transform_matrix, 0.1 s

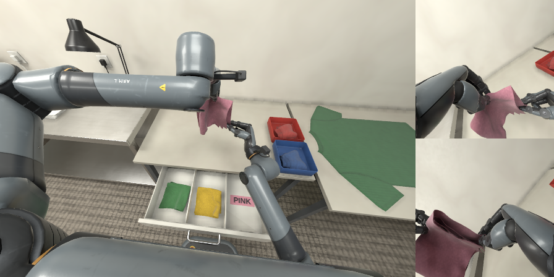R 550 -38 1077, 40 91 12, 92 -40 0, 0, tips 16 39 124, 24 51 125, 6 48 125, -14 43 57. L 544 28 1206, 17 -8 -98, -99 0 -17, 0, tips 19 -44 121, 25 -59 125, 6 -55 123, -14 -43 57. Base. Head 6 50. Camera 127 8 1485, 64 7 -77, 10 -99 0
right matrix: -0.050 0.915 0.399 0.550 -0.104 -0.402 0.910 -0.038 0.993 0.004 0.116 1.077; gripper: 0.000; thumb: 0.016 0.039 0.124; index: 0.024 0.051 0.125; middle: 0.006 0.048 0.125; ring: -0.014 0.043 0.057
left matrix: -0.014 -0.986 0.168 0.544 -0.997 0.001 -0.079 0.028 0.077 -0.169 -0.983 1.206; gripper: 0.000; thumb: 0.019 -0.044 0.121; index: 0.025 -0.059 0.125; middle: 0.006 -0.055 0.123; ring: -0.014 -0.043 0.057
base: 0.000 0.000 0.000
head: 0.104 0.874

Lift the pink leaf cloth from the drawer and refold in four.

right matrix: -0.043 0.917 0.396 0.550 -0.091 -0.398 0.913 -0.039 0.995 0.003 0.100 1.078; thumb: 0.019 0.062 0.116; index: 0.023 0.039 0.120; middle: 0.006 0.039 0.119; ring: -0.013 0.043 0.057
left matrix: -0.014 -0.985 0.169 0.544 -0.996 -0.001 -0.087 0.029 0.086 -0.170 -0.982 1.206; thumb: 0.021 -0.065 0.111; index: 0.024 -0.043 0.119; middle: 0.006 -0.044 0.118; ring: -0.013 -0.042 0.056
